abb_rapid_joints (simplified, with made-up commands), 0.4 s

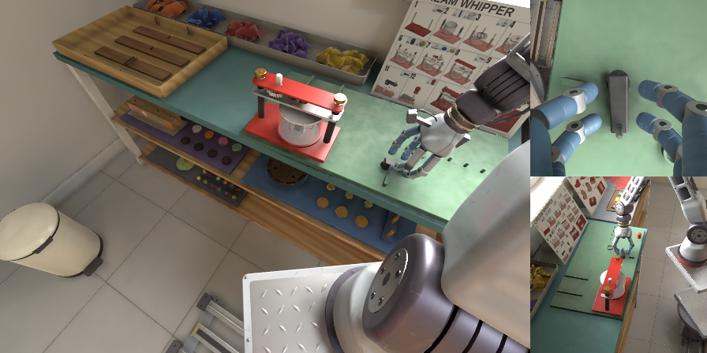R joints 39 26 131 30 32 -46, 638 -190 48, 9 26 -96, 94 -34 0, 39, tips 18 -27 146, 18 27 147, -18 26 146, -18 -27 146. Torso joints 355. Head -5 56. Camera 301 184 534, 55 -5 -83, -9 -100 0
MoveAbsJ [39.3,25.7,131.2,29.7,32.1,-45.6], v10, fine, tool0;
g_MoveTo 38.5;
Set_thumb [18.3,-27.3,146.5];
Set_index [18.4,27.2,146.9];
Set_middle [-18.4,26.2,146.3];
Set_ring [-18.4,-26.7,146.2];
Set_torso [355.0];
Set_head [-4.9,56.5];

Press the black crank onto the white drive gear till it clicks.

MoveAbsJ [39.3,27.6,131.5,31.6,30.2,-47.8], v40, fine, tool0;
g_MoveTo 38.6;
Set_thumb [18.1,-28.0,146.2];
Set_index [18.4,27.2,147.1];
Set_middle [-18.4,26.6,146.4];
Set_ring [-18.4,-26.3,146.1];
